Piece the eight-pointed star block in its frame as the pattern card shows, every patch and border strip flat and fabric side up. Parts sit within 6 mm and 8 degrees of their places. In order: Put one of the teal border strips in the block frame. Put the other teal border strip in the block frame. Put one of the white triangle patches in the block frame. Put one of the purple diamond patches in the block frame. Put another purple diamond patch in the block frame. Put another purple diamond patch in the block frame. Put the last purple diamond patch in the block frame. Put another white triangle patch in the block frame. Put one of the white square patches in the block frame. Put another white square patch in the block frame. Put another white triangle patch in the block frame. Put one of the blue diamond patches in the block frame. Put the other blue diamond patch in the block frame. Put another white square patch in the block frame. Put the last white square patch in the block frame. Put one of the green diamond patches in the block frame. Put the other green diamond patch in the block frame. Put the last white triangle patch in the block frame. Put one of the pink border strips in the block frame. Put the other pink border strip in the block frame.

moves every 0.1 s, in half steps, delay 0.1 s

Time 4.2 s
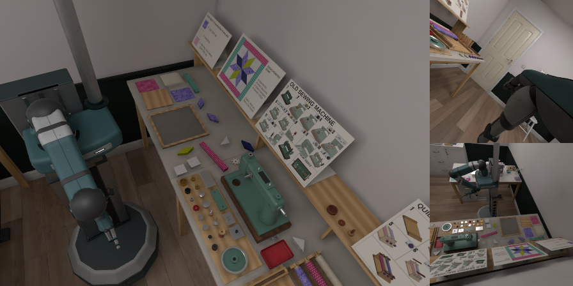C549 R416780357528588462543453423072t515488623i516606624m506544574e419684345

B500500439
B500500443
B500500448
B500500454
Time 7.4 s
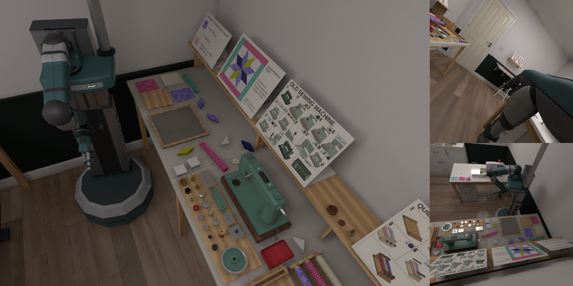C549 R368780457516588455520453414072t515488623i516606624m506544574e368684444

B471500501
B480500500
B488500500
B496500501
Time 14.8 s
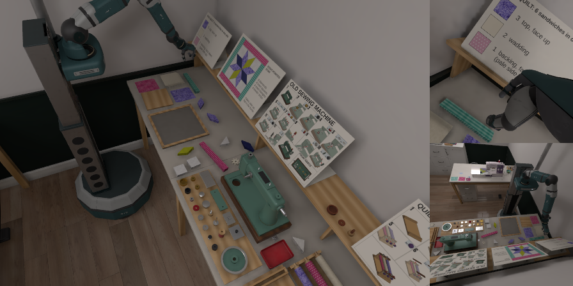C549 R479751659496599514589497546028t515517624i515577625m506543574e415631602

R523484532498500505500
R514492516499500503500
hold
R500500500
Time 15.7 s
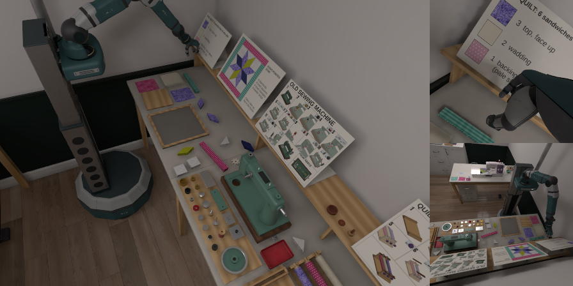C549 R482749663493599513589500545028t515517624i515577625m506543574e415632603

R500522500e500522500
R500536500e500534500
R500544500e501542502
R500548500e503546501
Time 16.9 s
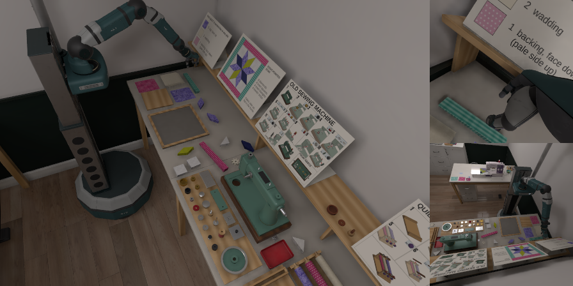C549 R482774663493599513589500545028t515517624i515577625m506543574e415657603

R500542500e500542500
R500540500e500540500
R500536500e500538500
R500538500e500540500
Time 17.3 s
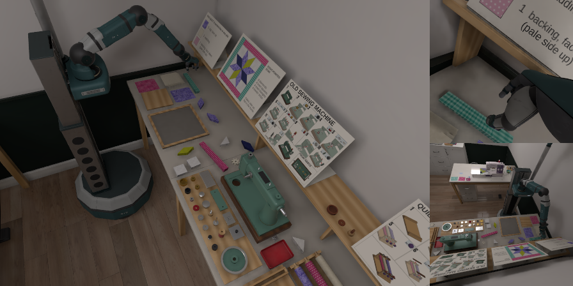C549 R482782663493599513589500545028t515517624i515577625m506543574e415665603

R500540500e500542500
R500542500e500542500
R500540500e500540500
R500534500e499536498
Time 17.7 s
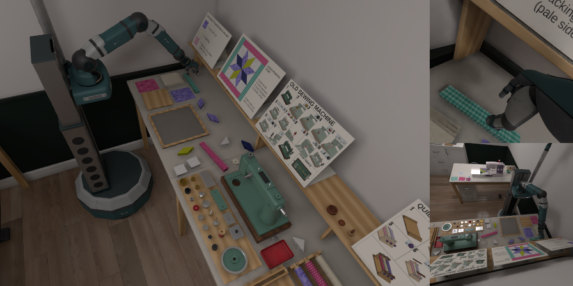C549 R482791663493599513589500545028t515517624i515577625m506543574e415674603

R500524500e497528497
hold
hold
hold
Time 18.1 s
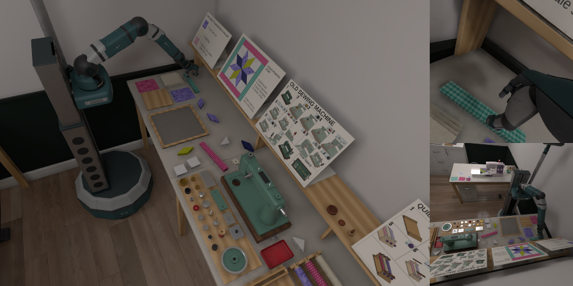C549 R482793663493599514589500545028t515517624i515577625m506543574e415677602

hold
hold
R498510501
R497518499
R494530501
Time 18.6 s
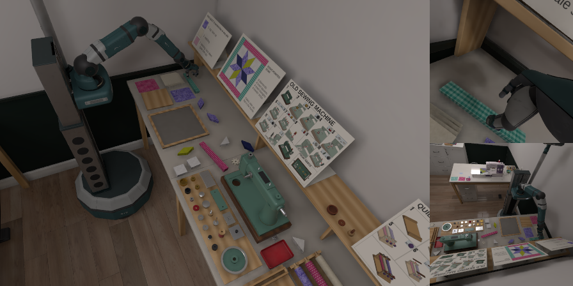C549 R482795663493599514589500545028t515517624i515577625m506543574e415678603

R494536501
R495540502
R496538502
R498530501
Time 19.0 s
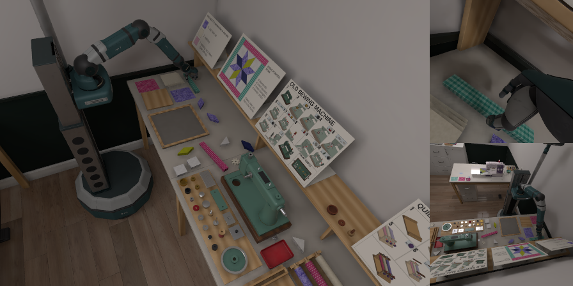C549 R481802664493599514589500545028t515517624i515577625m506543574e416684604

R498520501
R500510500
R500504500
hold
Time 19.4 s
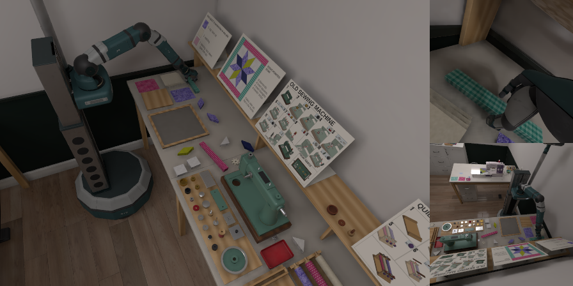C549 R481806664493599514589500546028t515517624i515577625m506543574e417686605

hold
Rt500506500i500496500
hold
Ri500496500
Rt500504500i500496500
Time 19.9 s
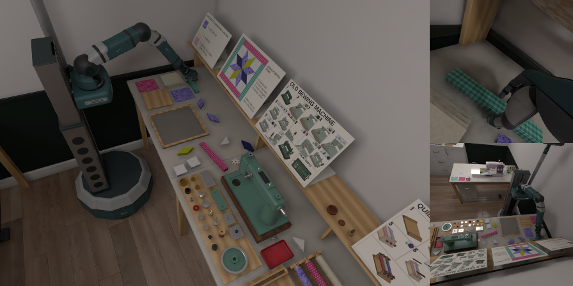C549 R481806664493599514589500546022t516521624i515574625m506543574e417686605

Rt500504500i500496500
Rt500504500i500496500
Rt500504500i500496500
Rt500501500i500496500
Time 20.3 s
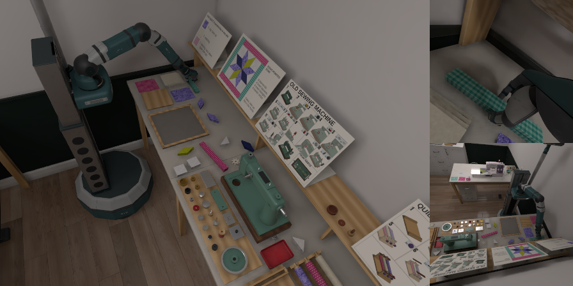C549 R481806664493599514589500546016t516525625i515569625m506543574e417686605

Rt500502499i500498499m500500499
Rt500505499i501496499m500500497
Ri500497499
Rt500506499i500496500m500500497
Rt500505499m500500497
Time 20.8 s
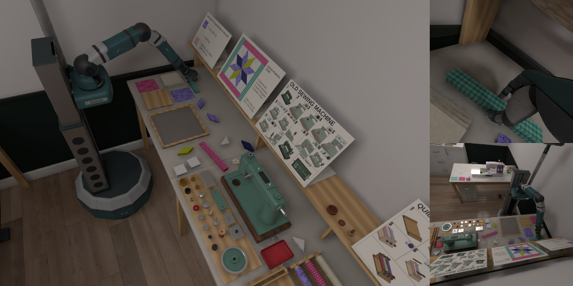C549 R481806664493599514589500546015t516526624i515569625m506543571e417686605

Rm500500497
Ri501495499m500500497
R500498500500500500500
R500484500
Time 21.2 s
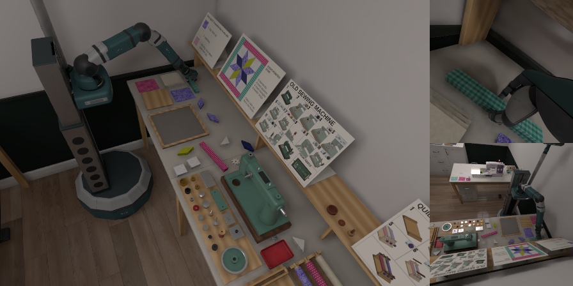C549 R481806664493599514589500546014t515526624i516569625m506544568e417686605

R500468500
R499450487500502500500
R496442471500504500500
R493458449500506500500
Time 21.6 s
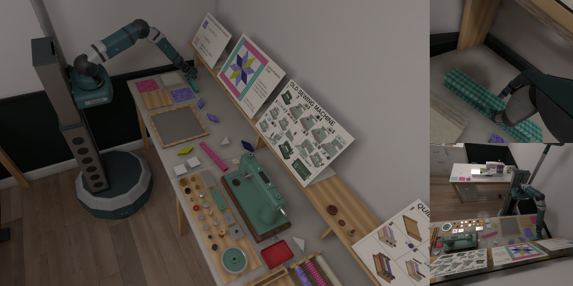C549 R480797661493599514590500544014t515526624i516569625m506544567e415678602

R488482429500508500500
R485498417500510500500
R486502414500512500500
R486502414498512501500
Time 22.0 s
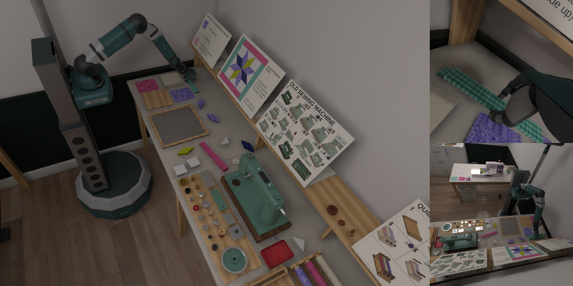C549 R478794645495599515593499538014t515526624i516569625m506544567e415669596

R489500415498512501500
R489500415498512501500
R489500415500512500500
R489502415500514500500
